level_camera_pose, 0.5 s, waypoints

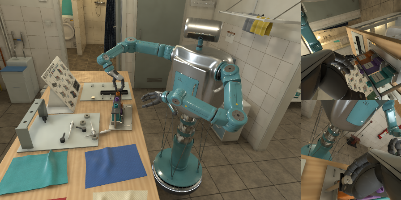R -176 594 1173, 0 100 1, 93 0 -38, 16, tips 13 30 124, 24 61 125, 5 61 125. L 8 539 913, -88 47 -3, 5 2 -100, 59, tips 15 -10 125, 24 -84 126, 7 -84 126. Base. Camera 740, 4 49 87, 100 -8 0
R456648543500600501593500462016t500500500i500500500m500500500 L502635478412547497505502400059t500500500i500500500m500500500 B500500500

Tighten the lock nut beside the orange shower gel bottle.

R456648543500600500551500414001t506524492i498488496m501489495
